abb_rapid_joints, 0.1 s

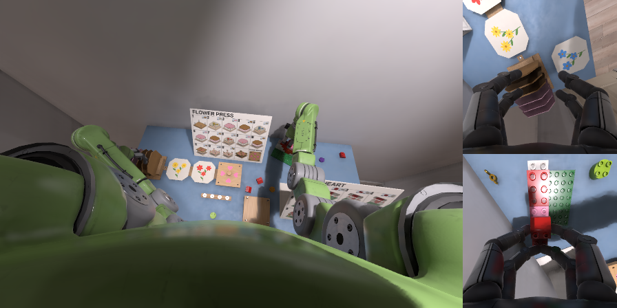R joints 9 16 23 54 143 113 -20, 564 -270 885, 0 0 -100, -90 43 0, 25, tips 18 -19 146, 18 22 146, -18 6 141, -18 -4 141. L joints 53 -28 64 75 58 -146 -21, 291 473 991, -1 0 -100, -89 45 0, 58, tips 19 37 146, 18 -37 147, -18 -37 147, -18 37 146. Torso joints 842. Base. Camera 93 7 1666, 41 4 -91, 11 -99 0
T_ROB_R: MoveAbsJ [8.7,15.9,23.1,53.7,143.1,113.0,-20.1], vmax, fine, tool0;
T_ROB_R: g_MoveTo 24.9;
T_ROB_R: Set_thumb [18.3,-18.6,146.4];
T_ROB_R: Set_index [18.4,22.3,146.1];
T_ROB_R: Set_middle [-18.4,5.7,141.2];
T_ROB_R: Set_ring [-18.4,-4.5,140.9];
T_ROB_L: MoveAbsJ [52.8,-28.0,64.4,75.0,58.1,-145.6,-21.2], vmax, fine, tool0;
T_ROB_L: g_MoveTo 57.7;
T_ROB_L: Set_thumb [18.6,36.7,146.2];
T_ROB_L: Set_index [18.4,-37.0,146.9];
T_ROB_L: Set_middle [-18.4,-37.3,146.9];
T_ROB_L: Set_ring [-18.4,36.5,146.0];
Set_torso [842.2];
Set_base [0.0,0.0,0.0];

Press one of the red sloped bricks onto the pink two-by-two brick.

T_ROB_R: MoveAbsJ [8.6,16.2,22.6,53.4,143.5,112.3,-19.7], vmax, fine, tool0;
T_ROB_R: g_MoveTo 10.0;
T_ROB_R: Set_thumb [18.3,9.0,133.5];
T_ROB_R: Set_index [18.4,-16.8,126.1];
T_ROB_R: Set_middle [-18.4,-14.3,129.2];
T_ROB_R: Set_ring [-18.4,15.2,129.9];
T_ROB_L: g_MoveTo 57.5;
T_ROB_L: Set_index [18.4,-36.9,146.9];
T_ROB_L: Set_middle [-18.4,-37.2,147.0];
T_ROB_L: Set_ring [-18.4,36.8,146.1];
Set_base [0.1,0.0,0.0];
